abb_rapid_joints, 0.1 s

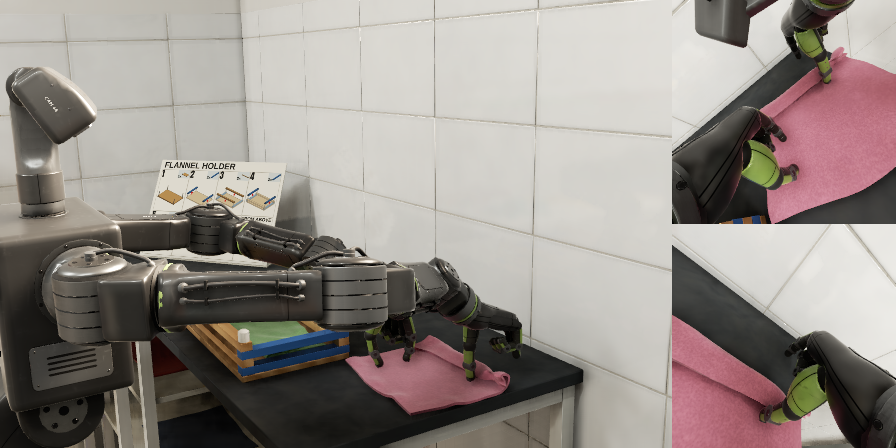R joints 91 34 -105 71 -125 42 -121, 698 -214 26, 19 0 -98, 98 0 19, 60, tips 18 -6 124, 15 94 125, 6 44 74, -10 41 65, -22 39 60. L joints 83 8 -91 78 49 -66 73, 574 -78 17, 1 -11 -99, -99 14 -2, 23, tips 15 -21 124, 15 -75 125, 7 -43 75, -10 -41 66, -21 -39 60. Torso joints 306. Base. Camera -138 -1168 549, 47 85 -21, 87 -49 -3
T_ROB_R: MoveAbsJ [91.1,33.9,-105.4,70.6,-125.0,41.9,-121.3], vmax, fine, tool0;
T_ROB_R: g_MoveTo 59.8;
T_ROB_R: Set_thumb [17.8,-5.9,123.6];
T_ROB_R: Set_index [14.9,94.1,125.3];
T_ROB_R: Set_middle [6.2,43.6,73.8];
T_ROB_R: Set_ring [-10.3,40.7,65.3];
T_ROB_R: Set_little [-21.7,38.8,59.9];
T_ROB_L: MoveAbsJ [82.8,7.9,-90.5,78.3,49.4,-66.4,72.6], vmax, fine, tool0;
T_ROB_L: g_MoveTo 22.9;
T_ROB_L: Set_thumb [15.0,-21.1,124.3];
T_ROB_L: Set_index [15.1,-74.7,125.4];
T_ROB_L: Set_middle [6.6,-43.3,74.6];
T_ROB_L: Set_ring [-9.8,-40.5,66.0];
T_ROB_L: Set_little [-21.3,-39.0,59.6];
Set_torso [306.1];
Set_base [0.0,0.0,0.0];

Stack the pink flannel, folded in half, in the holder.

T_ROB_R: MoveAbsJ [90.5,32.9,-105.3,67.3,-124.0,40.1,-123.4], vmax, fine, tool0;
T_ROB_R: g_MoveTo 44.0;
T_ROB_R: Set_thumb [14.8,3.0,124.6];
T_ROB_R: Set_index [15.0,94.3,125.2];
T_ROB_R: Set_middle [6.2,43.6,73.6];
T_ROB_R: Set_ring [-10.3,40.7,65.5];
T_ROB_R: Set_little [-21.5,38.8,59.9];
T_ROB_L: MoveAbsJ [82.5,7.8,-90.8,78.3,49.0,-66.2,72.8], vmax, fine, tool0;
T_ROB_L: g_MoveTo 28.0;
T_ROB_L: Set_thumb [16.0,-15.2,125.3];
T_ROB_L: Set_index [15.1,-73.8,126.2];
T_ROB_L: Set_middle [6.6,-43.3,74.7];
T_ROB_L: Set_ring [-9.9,-40.6,65.5];
T_ROB_L: Set_little [-20.7,-39.0,59.1];
